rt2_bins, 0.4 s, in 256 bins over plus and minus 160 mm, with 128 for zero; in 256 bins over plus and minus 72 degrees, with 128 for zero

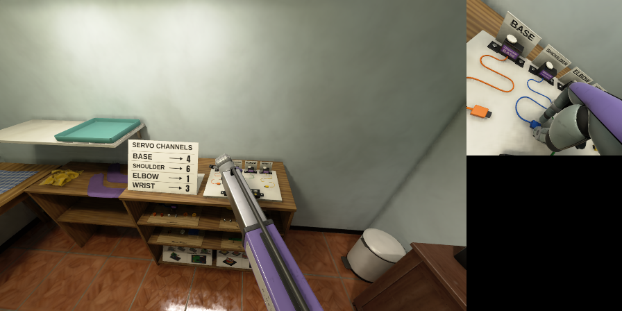R 736 393 49, -6 -8 -99, 99 -15 -5, 0, tips 16 40 123, 16 63 122, 6 37 86, -9 31 79, -18 32 70. Base. Camera 42 197 705, 81 23 -55, 27 -96 0

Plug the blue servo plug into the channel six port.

0 132 129 128 128 126 139 240 129 119 128 128 131 129 128 128 128 128 128 128 128 128 128 128 128 128
